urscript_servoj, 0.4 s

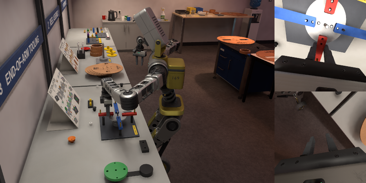R joints 86 121 -77 128 -82 97 -66, 199 -469 187, 0 0 -100, 96 -28 0, 35. L joints 80 64 -88 126 -98 87 76, 351 240 97, 1 1 -100, -26 97 0, 23. Torso joints 392. Base. Camera 92 1529 877, 5 -90 -43, -100 -7 2
servoj([1.5085, 2.1157, -1.3430, 2.2364, -1.4368, 1.6882, -1.1562]) # right
rq_move(173) # right
servoj([1.4042, 1.1232, -1.5331, 2.1927, -1.7023, 1.5238, 1.3321]) # left
rq_move(202) # left
set_torso([0.392])
set_base([0.000, 0.000, 0.0000])

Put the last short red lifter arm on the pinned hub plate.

servoj([1.3831, 1.1209, -1.5443, 2.1871, -1.7281, 1.5036, 1.3317]) # left
rq_move(255) # left
set_base([0.000, 0.000, 0.0003])
